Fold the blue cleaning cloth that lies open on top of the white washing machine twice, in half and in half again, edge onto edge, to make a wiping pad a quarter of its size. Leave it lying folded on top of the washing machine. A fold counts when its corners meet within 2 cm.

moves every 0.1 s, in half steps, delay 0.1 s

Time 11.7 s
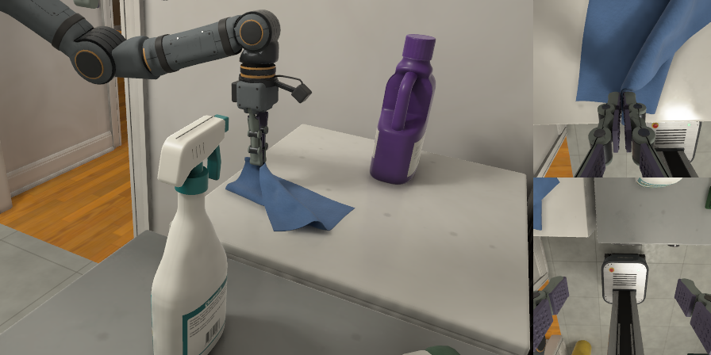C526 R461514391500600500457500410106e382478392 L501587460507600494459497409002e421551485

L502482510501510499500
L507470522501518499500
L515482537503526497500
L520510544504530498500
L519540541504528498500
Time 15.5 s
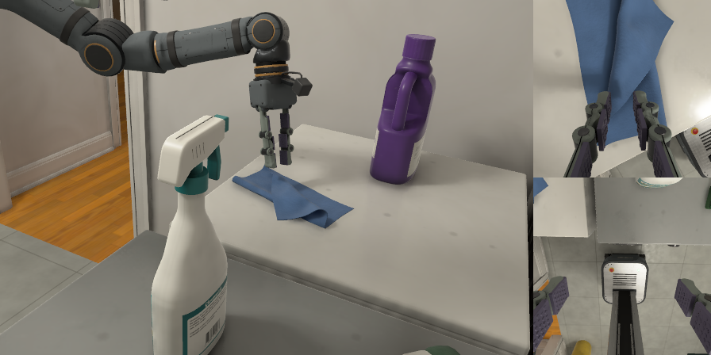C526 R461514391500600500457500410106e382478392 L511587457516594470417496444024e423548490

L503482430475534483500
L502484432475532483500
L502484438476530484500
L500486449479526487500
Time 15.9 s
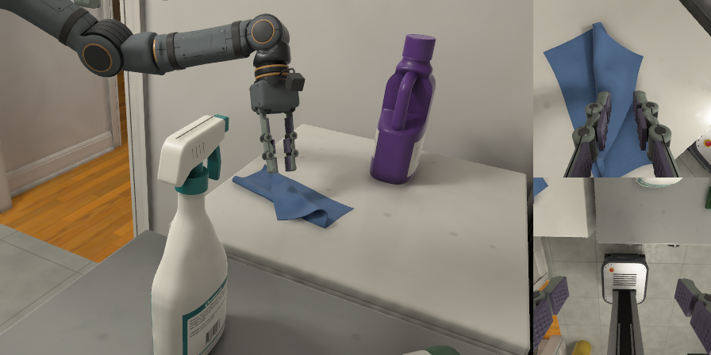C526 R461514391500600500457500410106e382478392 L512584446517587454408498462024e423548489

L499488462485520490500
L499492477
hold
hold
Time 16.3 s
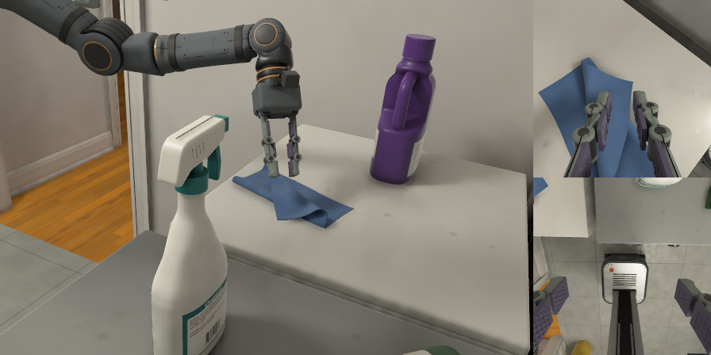C526 R461514391500600500457500410106e382478392 L512583440516582445404500472024e424547487

L496496499499500499500
hold
hold
hold
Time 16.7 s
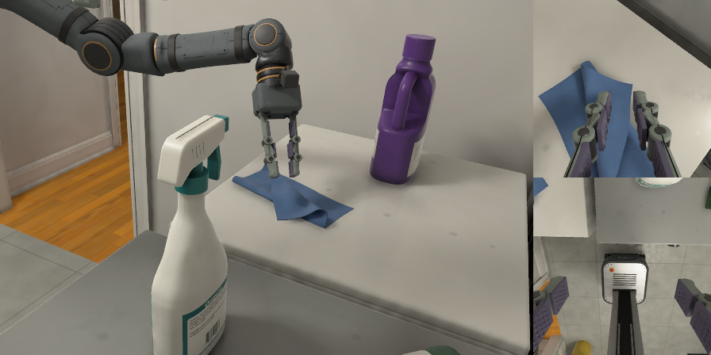C526 R461514391500600500457500410106e382478392 L512583440516582445404500472024e423547488

L497516492
L498536485500498500500
L496554478500496500500
L497560476
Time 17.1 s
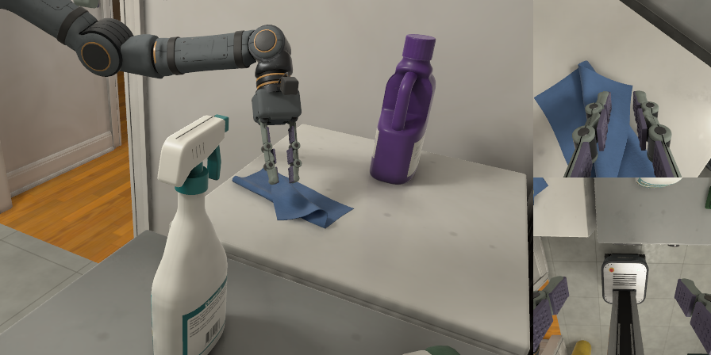C526 R461514391500600500457500410106e382478392 L512588438516582445404500472024e423547486

L498554482500496500500
L497546489
L497534495
L496528499501498499491
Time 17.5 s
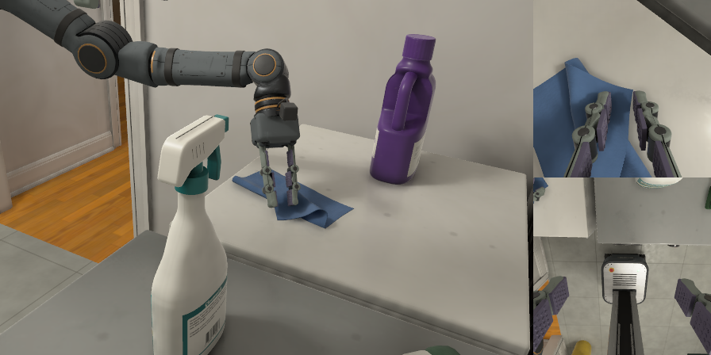C526 R461514391500600500457500410106e382478392 L513596435517582445405499470024e423548484

L499516499
L501508501501500499485
L503508503501500501500
L506506503500500503495
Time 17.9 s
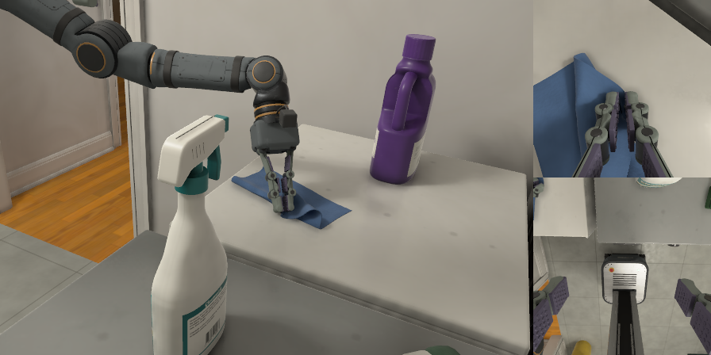C526 R461514391500600500457500410106e382478392 L513598435518582445405501470006e423546483

L506506503
L504506504
L502506504
hold
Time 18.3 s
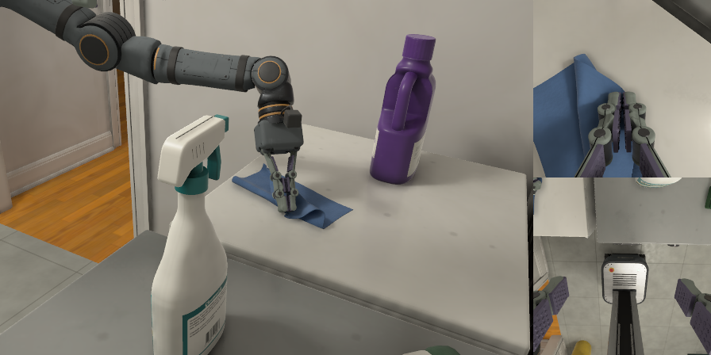C526 R461514391500600500457500410106e382478392 L515598436517581445405500470002e425543482

hold
hold
L497486503503498500500
L502468504501494499500
L512450505500484497500
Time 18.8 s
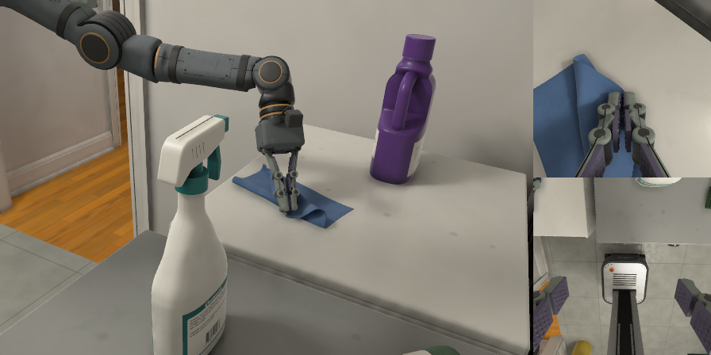C526 R461514391500600500457500410106e382478392 L515598436518582445405500469002e425544483

L519440506498474493500
L526444510498464490500
L532452510498458487500
L538464512498454487500
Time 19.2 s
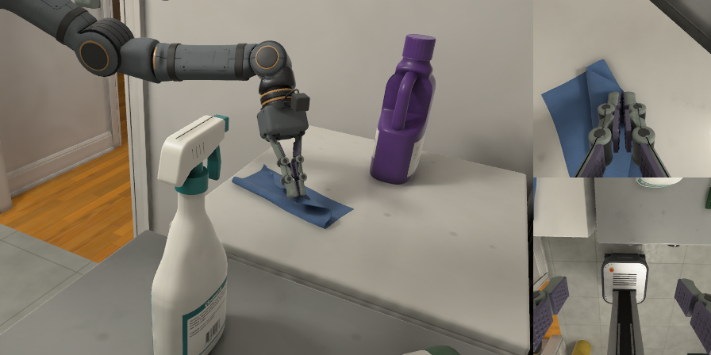C526 R461514391500600500457500410106e382478392 L519590437527581448409503458002e423547484

L542474510496452486500
L542488510496452486500
L542496510496452486500
L537504509498456487500
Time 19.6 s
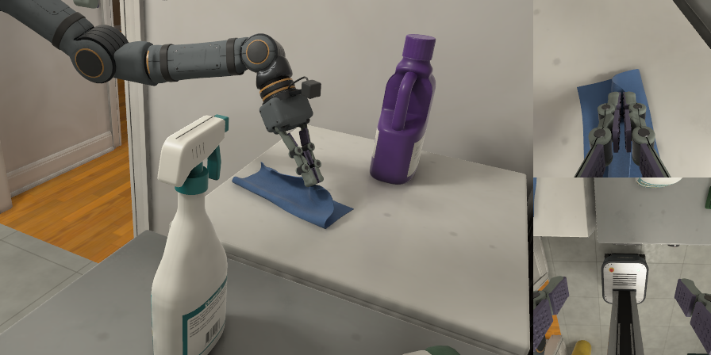C526 R461514391500600500457500410106e382478392 L527586439547577457426508433002e421551484

L530508508499460489500
L520508505500472492500
L509504502
hold
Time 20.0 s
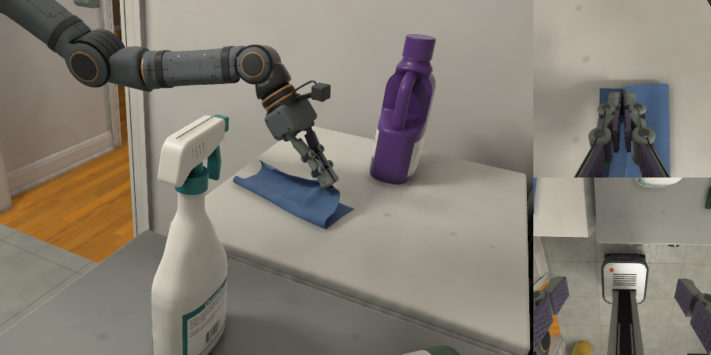C526 R461514391500600500457500410106e382478392 L532587441559574467441511420001e420551482

hold
hold
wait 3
L500498500
L513514504501492499500
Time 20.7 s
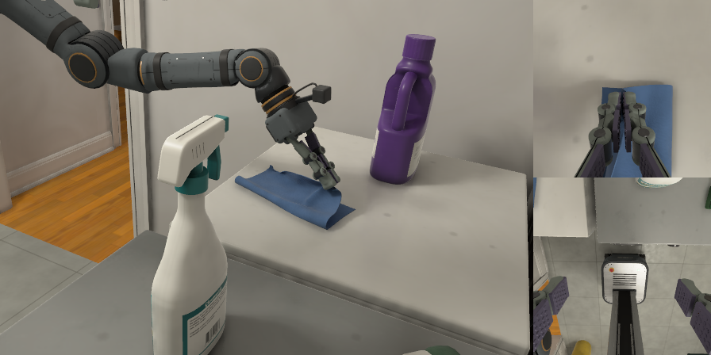C526 R461514391500600500457500410106e382478392 L532587441560574468443511418001e420552481

L526530507500484497500
L529542507500484497500
L523542504
L511528502
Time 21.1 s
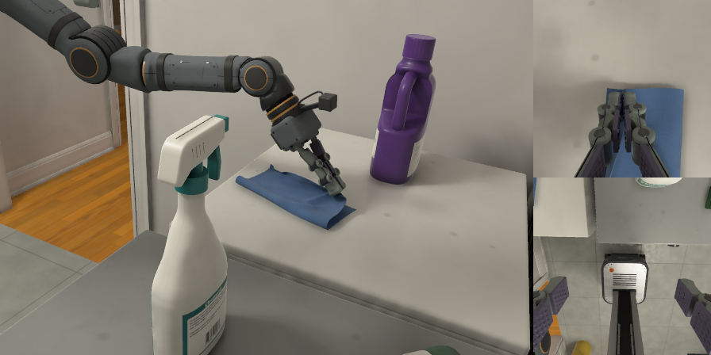C526 R461514391500600500457500410106e382478392 L537593442562573472449511415001e422547478

L501514501501498499500
hold
hold
hold
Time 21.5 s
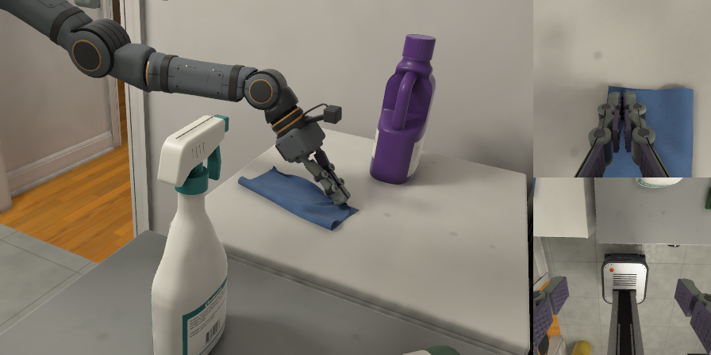C526 R461514391500600500457500410106e382478392 L538596442563573473450512414001e423546478

hold
L499496507500500500514
L502494513
L508492512
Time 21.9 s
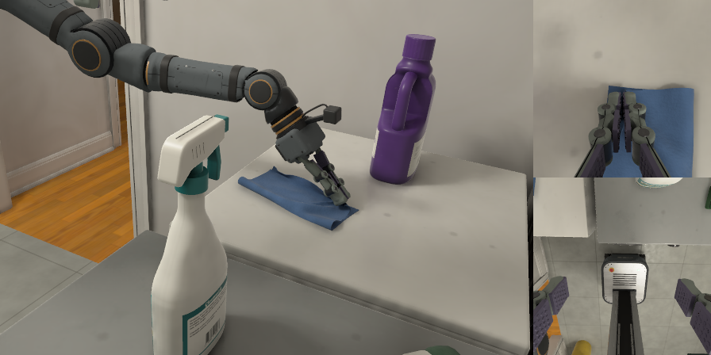C526 R461514391500600500457500410106e382478392 L539596443563573473450512414007e424545478

L510494506
L517496508500500497500
L516500512498500496500
L509502514500498494500
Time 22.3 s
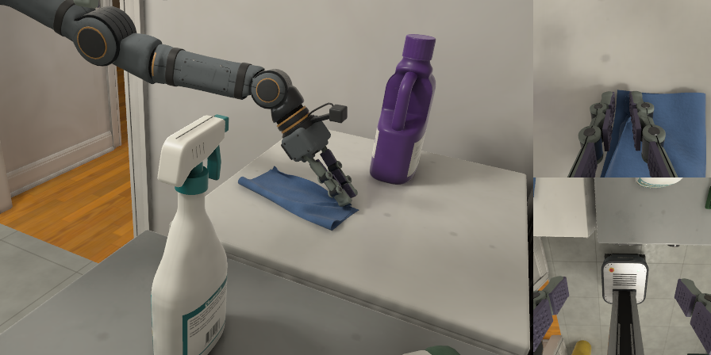C526 R461514391500600500457500410106e382478392 L542596444564572473450512414016e428536476

L501504511500498494500
L495506506500500494500
L492508503498500493500
hold
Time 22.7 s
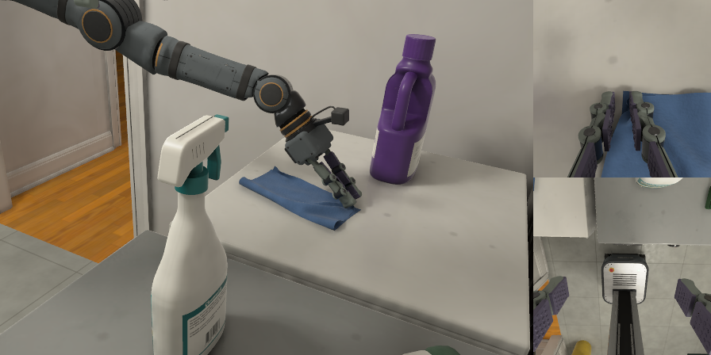C526 R461514391500600500457500410106e382478392 L544597445566570473451513414016e429532476

hold
L492492500
L492478500
L492458500
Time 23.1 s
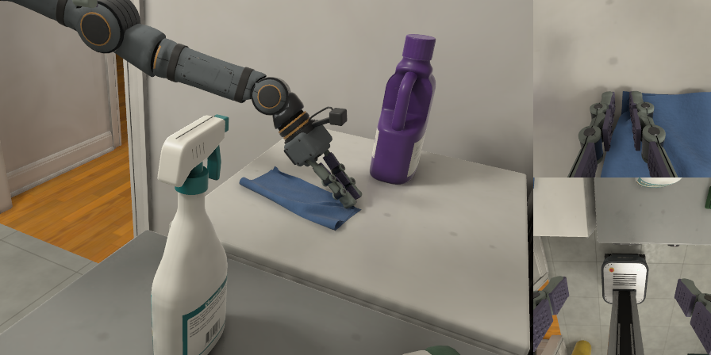C526 R461514391500600500457500410106e382478392 L544597445567569472451513414016e428536477

L489440501500498500504
L479448505499490504500
L468466509496480510508
L461484514494468516500
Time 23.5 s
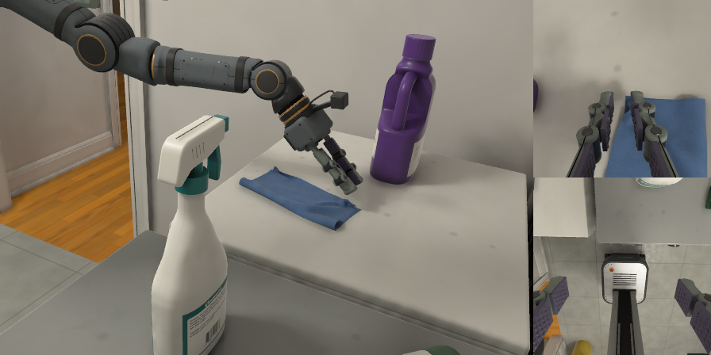C526 R461514391500600500457500410106e382478392 L542589446567570475455512412024e424545479

L457490515492462517504
L456490520493458520500
L453490520493458520500
L453490520493456520500
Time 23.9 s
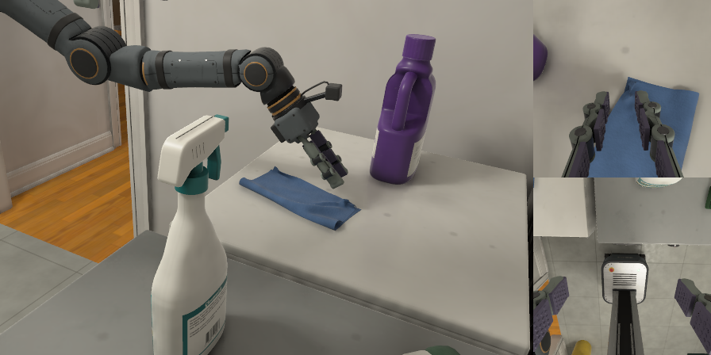C526 R461514391500600500457500410106e382478392 L535588449563576487474504403028e420550480

L454492518493456520500
L454492518493456520500
L453492517491458522500
L453492517491458522500
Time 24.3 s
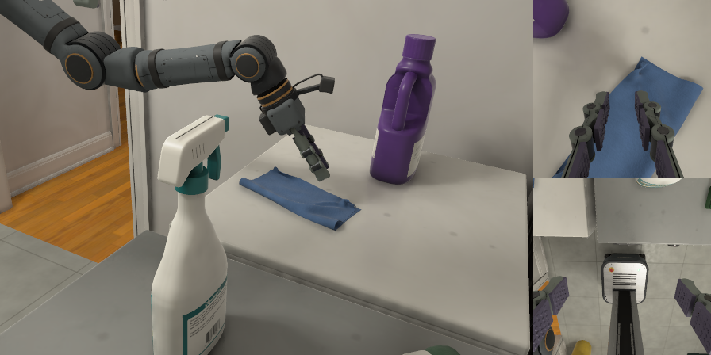C526 R461514391500600500457500410106e382478392 L528587452556583498499498400028e419552479

L454492518491458522500
L454490518494458522500
L454490518494456522500
L453490517494456522500
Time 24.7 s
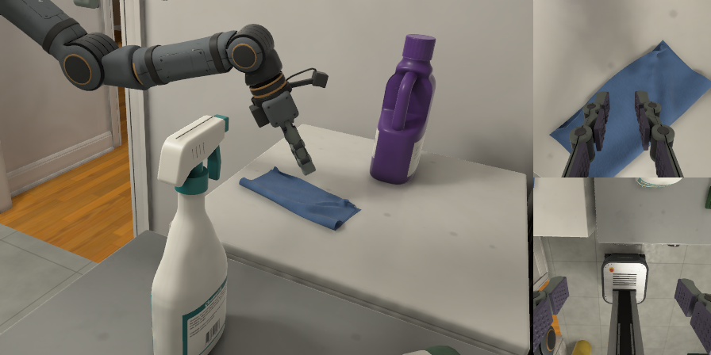C526 R461514391500600500457500410106e382478392 L521586456545589506523495403028e419552478

L453490517493456520500
L453490517491458522500
L453490517491458522500
L453490517491458522500
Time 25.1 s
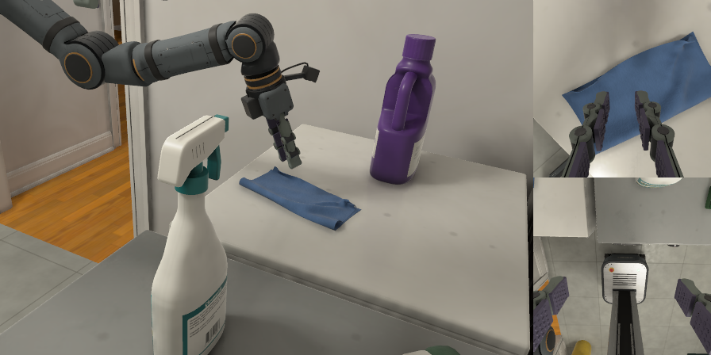C526 R461514391500600500457500410106e382478392 L513584459532594511546494412028e420551478

L453490517494458522500
L454490515493458520500
L457492515494462519500
L464492513494468516500
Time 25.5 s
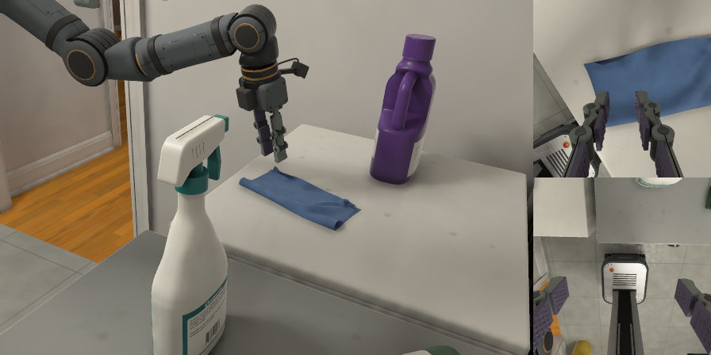C526 R461514391500600500457500410106e382478392 L507583461520597513564497423028e420550478

L472494510496476513500
L482494505498486509500
hold
hold
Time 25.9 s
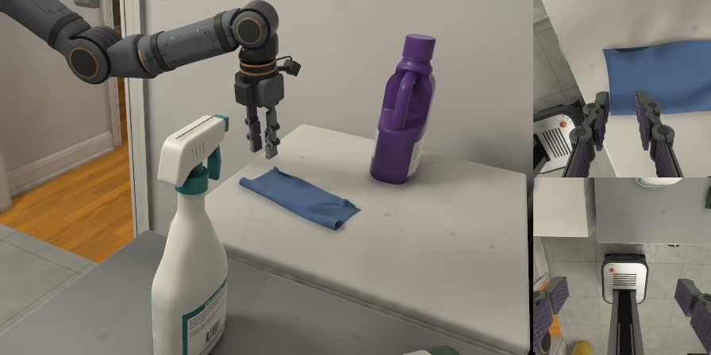C526 R461514391500600500457500410106e382478392 L503583463512598513574500433028e421549479

L496498499
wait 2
L503516503
L510534506500498500500
L515554510
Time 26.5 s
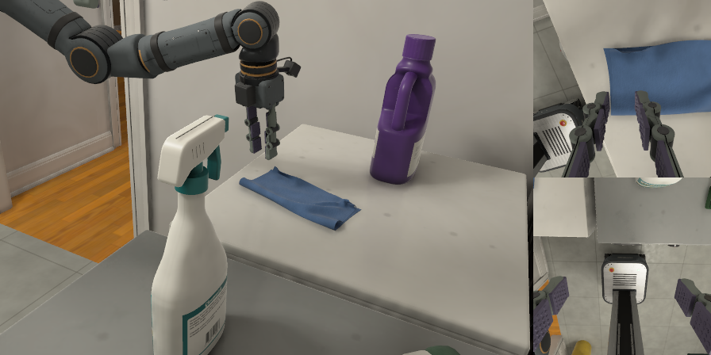C526 R461514391500600500457500410106e382478392 L504585463511599513574500433028e421549479

L518560510
L513554509499498499500
L507544507
L502534504
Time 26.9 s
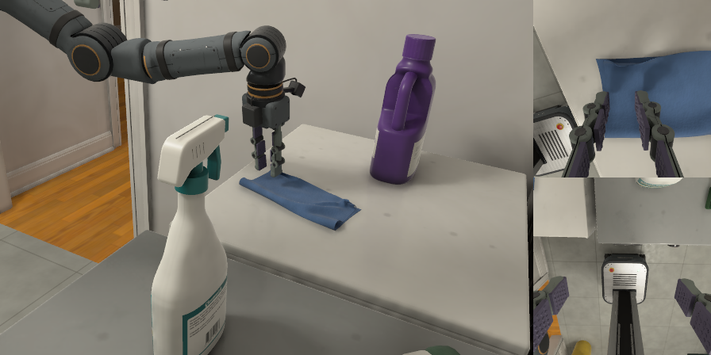C526 R461514391500600500457500410106e382478392 L507595465511599513575500434028e422548480

L497528500501500499491
L500518497
L504508493501500499482
L505506491
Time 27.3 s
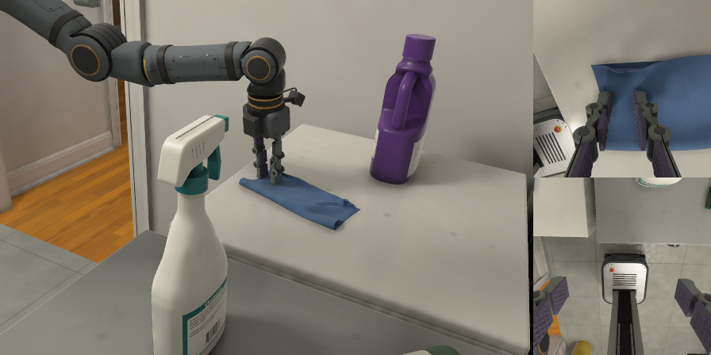C526 R461514391500600500457500410106e382478392 L507598465511598513575500434012e422547479

L506504490500500500494
L508504488500500500495
L508504488
hold
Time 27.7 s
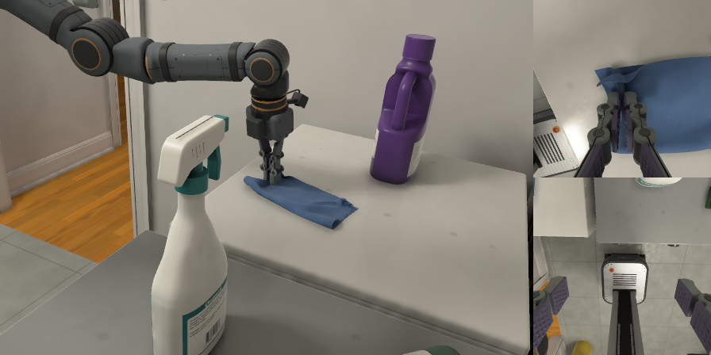C526 R461514391500600500457500410106e382478392 L509598463511598513575501434003e424544477

hold
hold
hold
L485494511
L472486523
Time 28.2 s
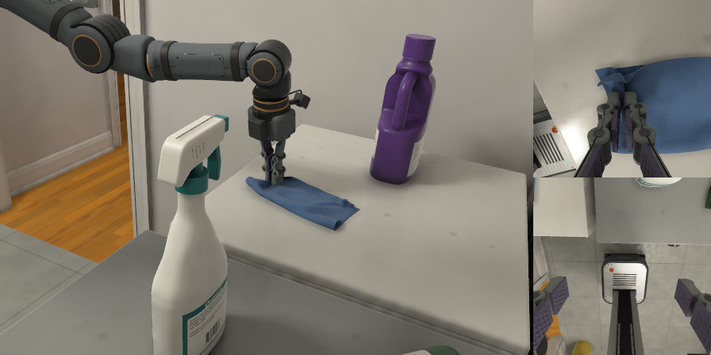C526 R461514391500600500457500410106e382478392 L509598463511598513575500434003e424544477

L457480536
L447476541
L447472541499500499500
L455466532497500497500
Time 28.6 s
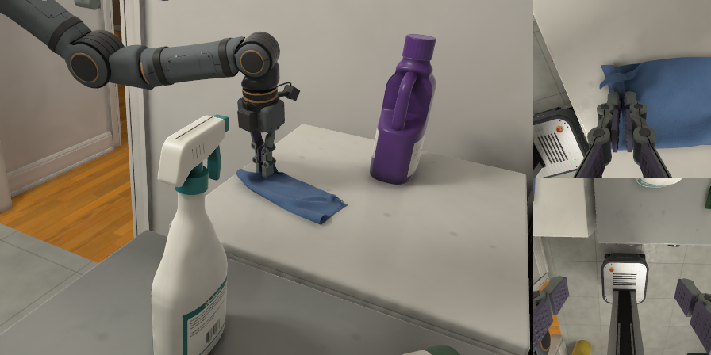C526 R461514391500600500457500410106e382478392 L503596468512598513575500434003e420552482

L482452511493500493500
L509440487491500492500
L536436465491500492500
L550442453494500495500
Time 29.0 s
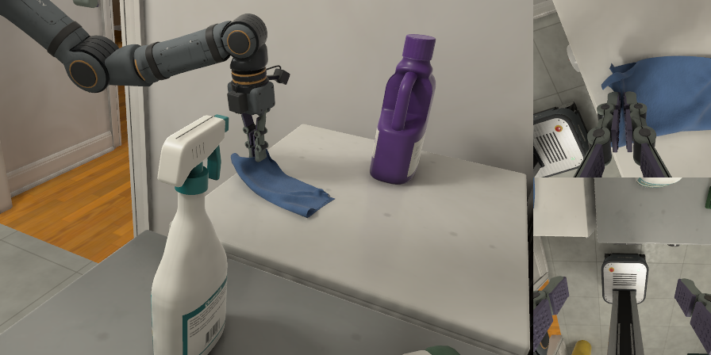C526 R461514391500600500457500410106e382478392 L502587469516598509575493434003e418554487

L551456452
L543468458
L525480472
hold
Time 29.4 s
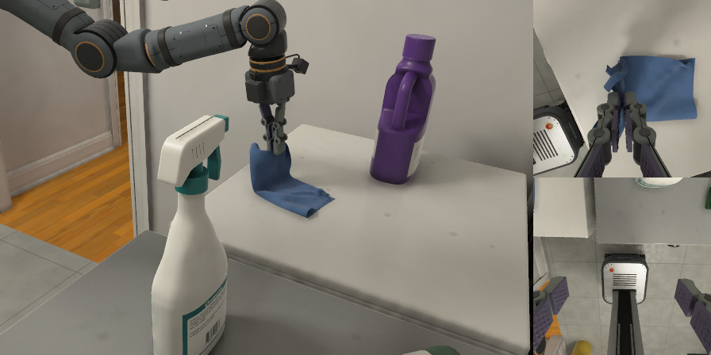C526 R461514391500600500457500410106e382478392 L510581462517598507575492434003e424544480

hold
hold
hold
hold
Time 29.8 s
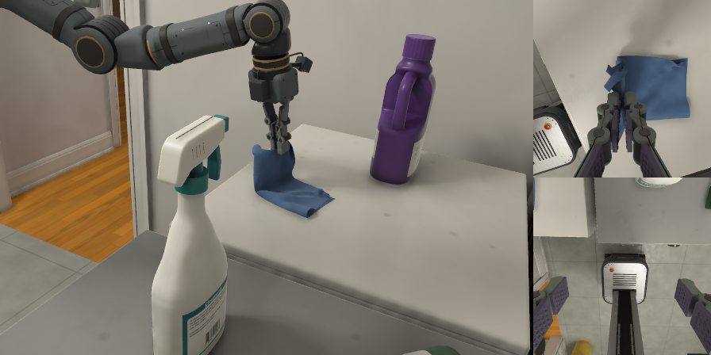C526 R461514391500600500457500410106e382478392 L511581462517598507575492434003e424544479

L516502482495500493500
L533506466489500488500
L548518452485500481500
L551532449483498480500
L543544455482500478500
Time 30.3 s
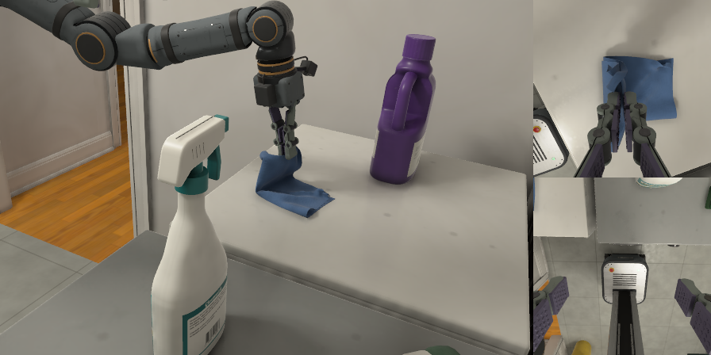C526 R461514391500600500457500410106e382478392 L517583456524597502574483435003e425541477

L531548466483500480500
L520546478485500481500
L510542485488500484500
L504528493
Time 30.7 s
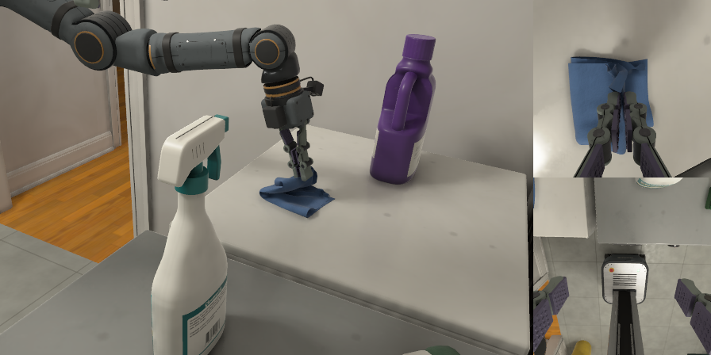C526 R461514391500600500457500410106e382478392 L522591451533594493572470437003e424543477

L500514497495500493500
hold
hold
L496496499
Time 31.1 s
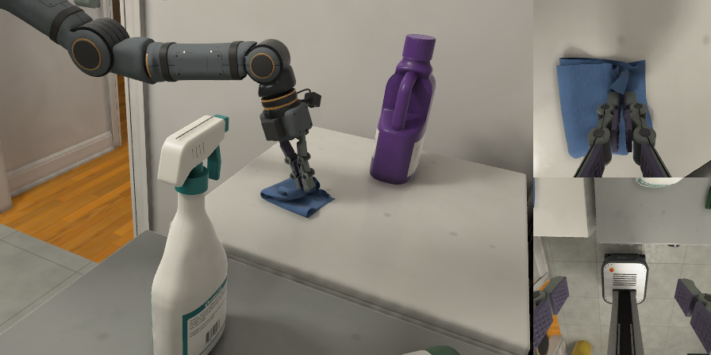C526 R461514391500600500457500410106e382478392 L523594450537593491571466438003e423545477

hold
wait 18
L493498502
L492496503500500500512
L494494500
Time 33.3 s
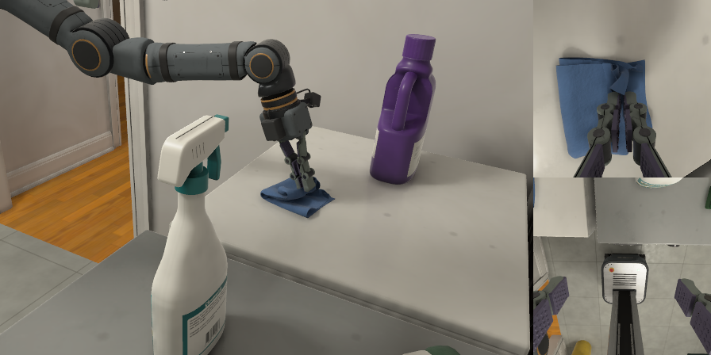C526 R461514391500600500457500410106e382478392 L523594450537593491571466438003e423546478

L501492496500500500527
L505490491
L506488490
L505482491
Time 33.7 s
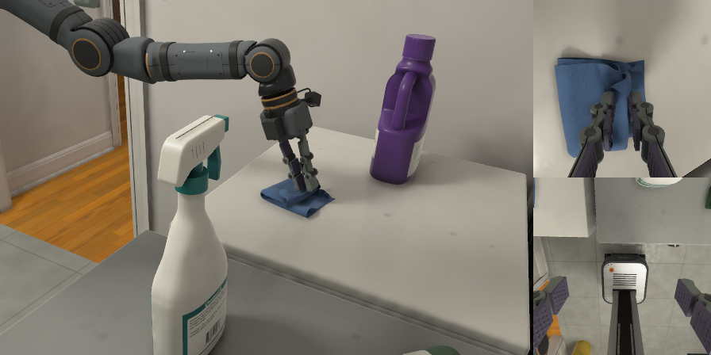C526 R461514391500600500457500410106e382478392 L524594450537593491571466438027e424543477

L503476494
L501462496
L500450497
L496442499
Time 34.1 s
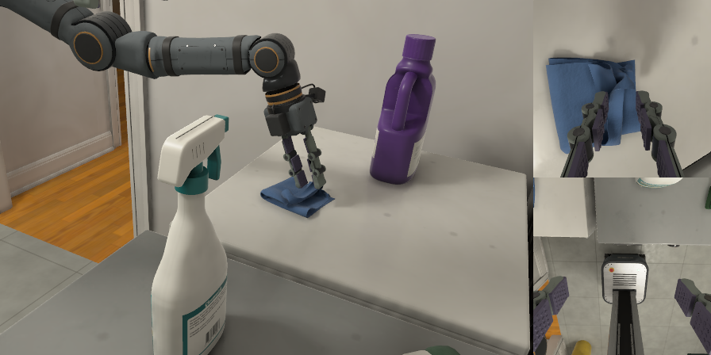C526 R461514391500600500457500410106e382478392 L525591449537593491571466438030e425542476

L492444503
L492460503
hold
hold
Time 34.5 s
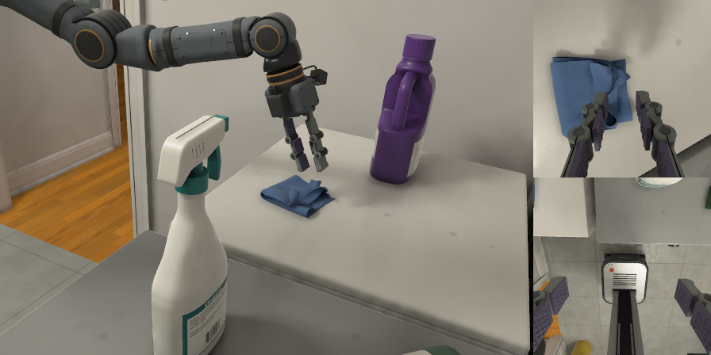C526 R461514391500600500457500410106e382478392 L525582449537592491571466438030e425541476

L496496499
hold
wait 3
L494496500
hold
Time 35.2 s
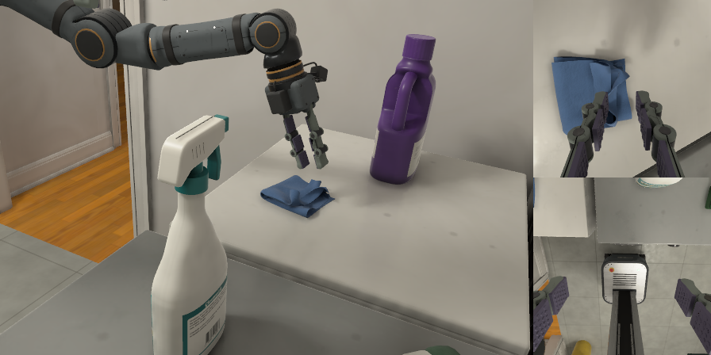C526 R461514391500600500457500410106e382478392 L525582449537593491571466438030e426541476

hold
hold
L479506500503500508470
L462514501507502517500
L448522502510504525500
